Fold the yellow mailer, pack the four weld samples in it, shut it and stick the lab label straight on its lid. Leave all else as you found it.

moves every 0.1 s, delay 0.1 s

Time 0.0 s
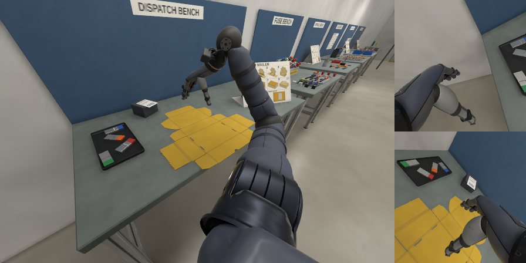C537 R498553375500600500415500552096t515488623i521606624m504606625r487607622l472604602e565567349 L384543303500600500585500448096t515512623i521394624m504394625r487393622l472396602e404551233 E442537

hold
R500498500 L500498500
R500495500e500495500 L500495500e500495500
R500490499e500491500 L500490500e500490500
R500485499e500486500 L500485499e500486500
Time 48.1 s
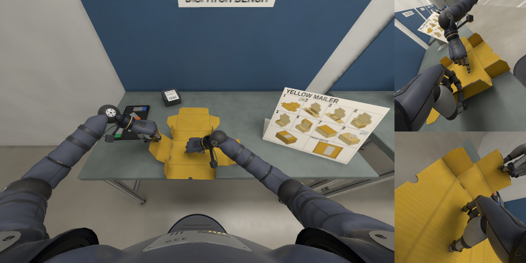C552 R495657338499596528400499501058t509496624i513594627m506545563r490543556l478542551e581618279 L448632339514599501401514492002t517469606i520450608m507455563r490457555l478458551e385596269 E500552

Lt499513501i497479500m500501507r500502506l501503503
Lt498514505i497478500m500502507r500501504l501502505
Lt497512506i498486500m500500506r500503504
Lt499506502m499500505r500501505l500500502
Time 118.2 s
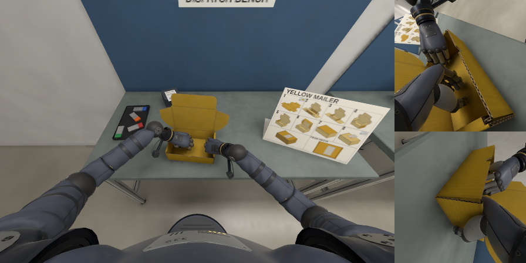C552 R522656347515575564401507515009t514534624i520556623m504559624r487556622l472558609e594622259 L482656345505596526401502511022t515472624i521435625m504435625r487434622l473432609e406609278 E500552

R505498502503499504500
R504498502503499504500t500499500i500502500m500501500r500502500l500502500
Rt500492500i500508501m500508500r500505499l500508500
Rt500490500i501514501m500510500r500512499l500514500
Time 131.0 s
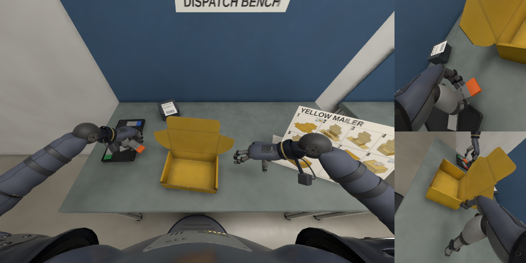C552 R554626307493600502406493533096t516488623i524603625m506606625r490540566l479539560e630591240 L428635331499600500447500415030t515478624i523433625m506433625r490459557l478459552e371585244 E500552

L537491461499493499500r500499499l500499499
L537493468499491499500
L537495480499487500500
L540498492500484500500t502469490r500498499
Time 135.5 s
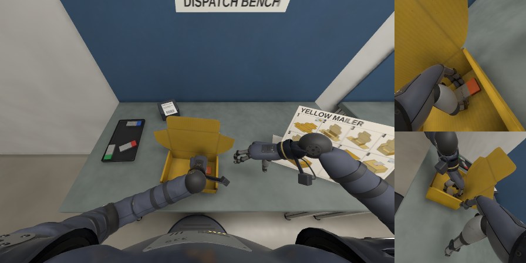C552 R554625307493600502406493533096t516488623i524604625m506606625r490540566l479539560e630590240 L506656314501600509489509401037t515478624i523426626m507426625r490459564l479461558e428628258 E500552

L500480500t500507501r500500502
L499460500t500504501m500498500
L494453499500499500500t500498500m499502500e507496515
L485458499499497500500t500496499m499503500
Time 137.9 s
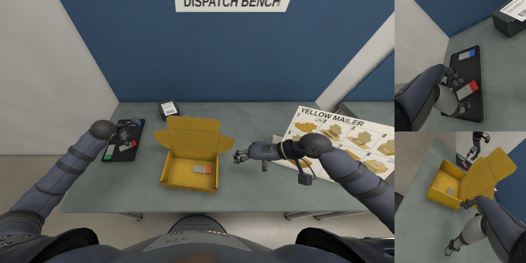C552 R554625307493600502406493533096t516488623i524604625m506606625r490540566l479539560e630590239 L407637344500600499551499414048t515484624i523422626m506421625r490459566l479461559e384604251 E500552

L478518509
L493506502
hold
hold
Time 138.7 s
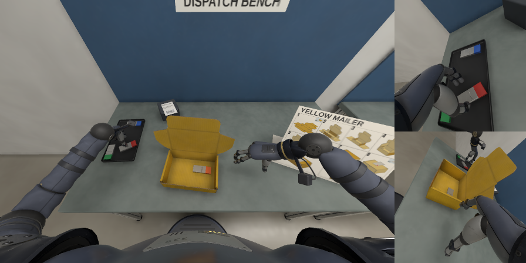C552 R554625307493600502406493533096t516488623i524604625m506606625r490540566l479539560e630590240 L402650347500600499553499415048t515484624i523422626m506421625r490459566l479461559e387607250 E500552

L501526500
L501513500
L500504499
hold
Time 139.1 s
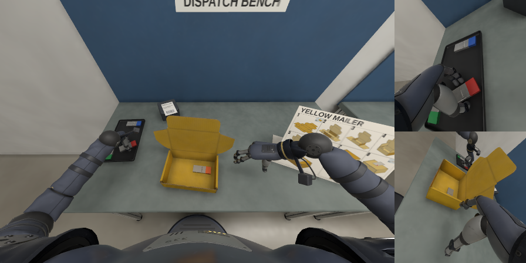C552 R554625307493600502406493533096t516488623i524604625m506606625r490540566l479539560e630590240 L402656347500600500553500415048t515484624i523422625m506421625r490459566l479461559e388609249 E500552

Lt500496500i501504500m500504500
Lt500495500i500505500m500505500
hold
Lt500495500i500505500m500505500
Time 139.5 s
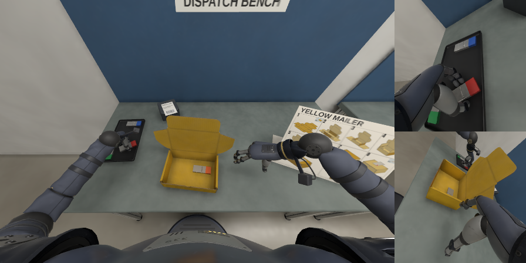C552 R554625307493600502406493533096t516488623i524604625m506606625r490540566l479539560e630590240 L402656347500600500553500415041t515482624i524425625m506426625r490459566l479461559e388609249 E500552

Li500505500m500505500
Lt500496500i500505500
Lt500496500i500506500m500505500
Lt500496500i500506500m501500500
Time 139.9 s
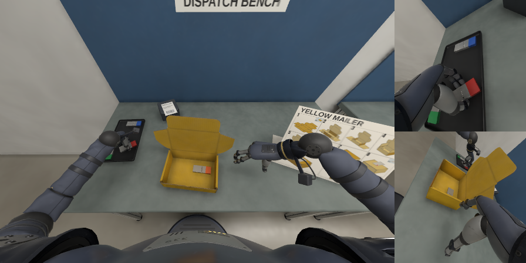C552 R554625307493600502406493533096t516488623i524604625m506606625r490540566l479539560e630590240 L402656347500600500553500415035t515479624i524429626m506430625r490459566l479461559e388609249 E500552

Lt500501500i500506500m500499500
Lt501495499i500504499m500503499
Lt502482496i499509497m499509497r500500498l500499498
Lt503471491i498514495m499514495r500500497l500500497
Lt503468490i498515496m500514495l501500497
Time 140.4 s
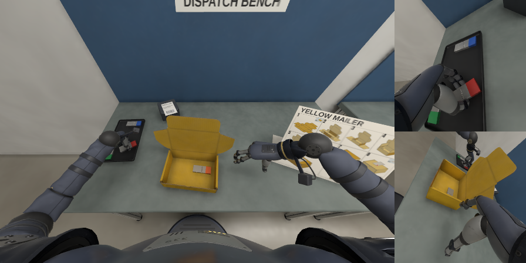C552 R554625307493600502406493533096t516488623i524604625m506606625r490540566l479539560e630590240 L402656347500600500553500415031t515478624i524432625m506432625r490459564l479461558e388609249 E500552

Li498515496m500514495r500500497l501500497
R499495500e500495500 L499497500t503469490r499500497e499494500
R499487500e500487500 L499489500l500500498e499486500
R500479500e500480501 L499480500r500500497l500500498e499480500
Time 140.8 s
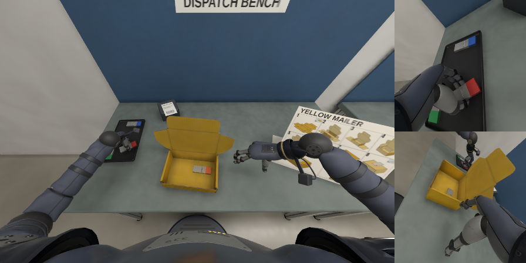C552 R554625306493600502406493533096t516488623i524604625m506606625r490540566l479539560e630590239 L402657347500600500553499415030t515477624i524432625m506432625r490459560l479461555e388609249 E500552

R501475500e501478501 L500474499e499478500
R501476500e501478501 L501474499r500499497l500499498e499479500
R500480500e500480500 L500478500e500480500
R500485500e499482498 L500485501e501481500
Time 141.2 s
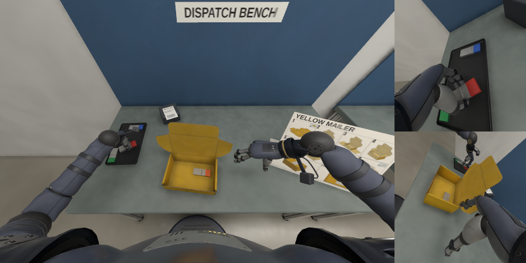C552 R554624307493600502406493533096t516488623i524604625m506606625r490540566l479539560e630590240 L402655347500600500553500415030t515477624i524432625m506432625r490459557l479460552e388608249 E500552

R500493500e499489498 L500493501e502488500
Lr500499499l500499499e501496499
hold
hold
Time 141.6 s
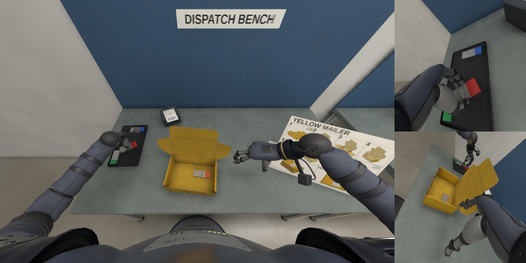C552 R554626307493600502406493533096t516488623i524604625m506606625r490540566l479539560e630591239 L402657347500600500553500415030t515477624i524432625m506432625r490458556l478459551e388609249 E500552

L517495485500505500500
L534491470500511500500
L540490464500513500500
L541490464500513500500
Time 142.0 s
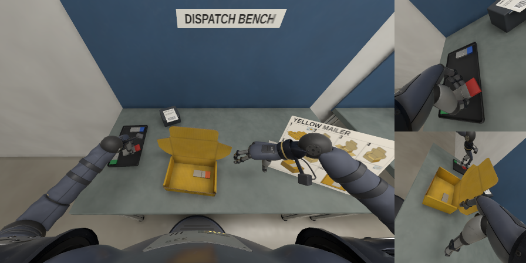C552 R554626307493600502406493533096t516488623i524604625m506606625r490540566l479539560e630590240 L414654337500600500541500409030t515477624i524432625m506432625r490458556l478459551e386608242 E500552

L541491465500513500500
L539492466500513500500
L539492466500513500500e496497489
L539492466499512500500
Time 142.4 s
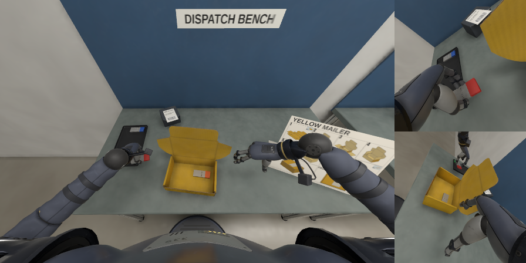C552 R554626307493600502406493533096t516488623i524604625m506606625r490540566l479539560e630590239 L431650322499600501523501403030t515477624i524432625m506432625r490458556l478459551e385607235 E500552

L540491467499512499500
L542492469500512499500
L545495473500511500500
L548497478499509500500
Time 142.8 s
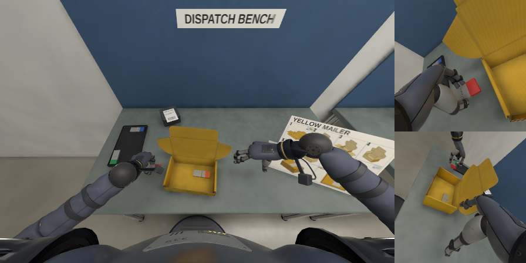C552 R554625307493600502406493533096t516488623i524604625m506606625r490540566l479539560e630590240 L450647309500600501505501400030t515477624i524432625m506432625r490458556l478459551e389612233 E500552

L550499485499507500500
L552501489500505500500
L553502491500504500500e543525513
L553502492500504500500e543521514
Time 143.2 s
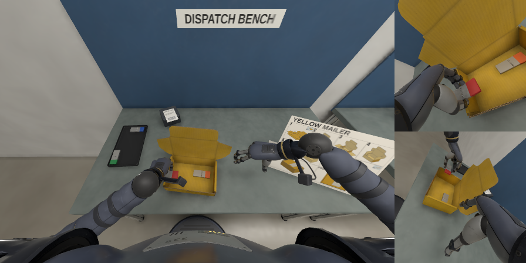C552 R554625307493600502406493533096t516488623i524604625m506606625r490540566l479539560e630590240 L473648303500600500497500400030t515477624i524432625m506432625r490458556l478459551e406624238 E500552

L552503493500504500500e545519512
L552503493499504499500e546516510
L553503493500504499500e545512510
L550502494500504500500
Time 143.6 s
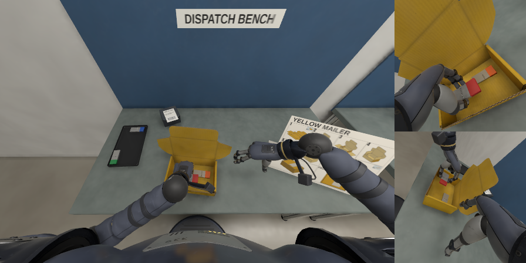C552 R554625307493600502406493533096t516488623i524604625m506606625r490540566l479539560e630590240 L497649300500600500491500400030t515477624i524432625m506432625r490458556l478459551e426631243 E500552

L530501496
L509500498
L499500499500500499500
hold
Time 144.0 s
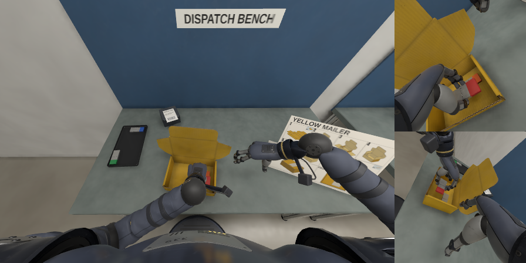C552 R554625307493600502406493533096t516488623i524604625m506606625r490540566l479539560e630590240 L504649300499600500489500401030t515477624i524432625m506432625r490458556l478459551e433632244 E500552

L499503500
L501521502496500500500
L502539504491499501500
L501540504492499501500
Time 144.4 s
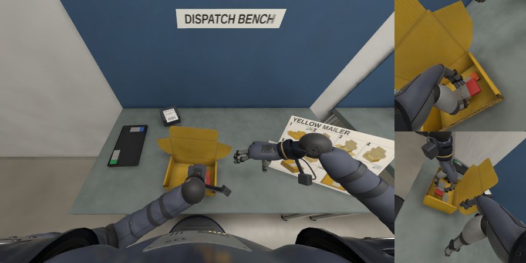C552 R554625307493600502406493533096t516488623i524604625m506606625r490540566l479539560e630590240 L504659300499600493489493401030t515477624i524432625m506432625r490458556l478459551e433632243 E500552

L500532503495500500500
L500524501497500500500e497499501
L500517500t502476493i498512497m499511496r500499499
L500509500t501492498i499504499m500504499r500499500
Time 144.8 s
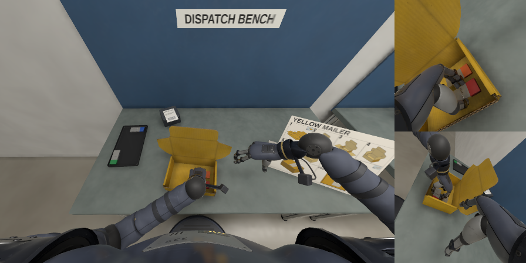C552 R554625307493600502406493533096t516488623i524604625m506606625r490540566l479539560e630590240 L505670301499599488490488401030t515477624i524432625m506432625r490458556l478459551e433632243 E500552

Lt500501500i500499500m500499500r500501500
Lt500502500i500498500m500498500r500501500
Lt500502500i500497500m500496500
Lt500503500i500496500m500495500
